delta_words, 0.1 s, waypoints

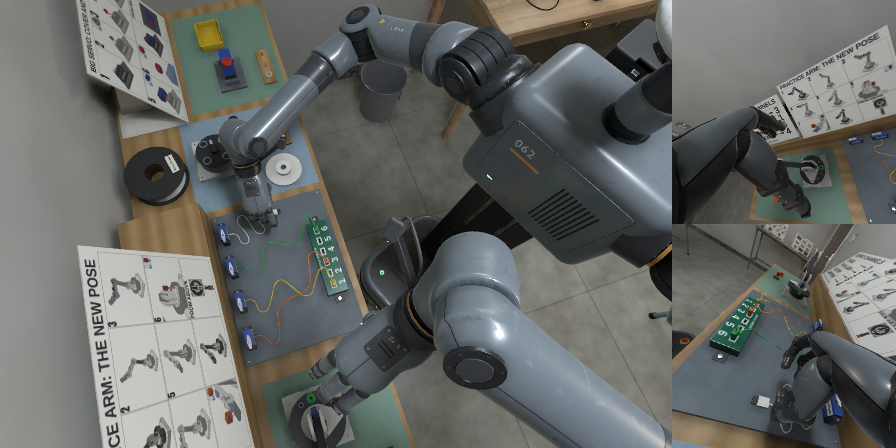R -121 930 355, 13 99 0, 12 -1 -99, 16, tips 17 24 108, 26 68 109, 6 44 75, -13 40 67. L 53 531 9, 0 100 0, 75 0 66, 96, tips 17 13 122, 29 -106 123, 6 -107 125, -18 -107 121. Camera 993, 5 94 33, 100 -5 0

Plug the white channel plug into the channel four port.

R left 11 down 30 away 12 tipaway 5 tipright 12 open 1t499500501m500500500r500500499 L right 0 tipaway 0
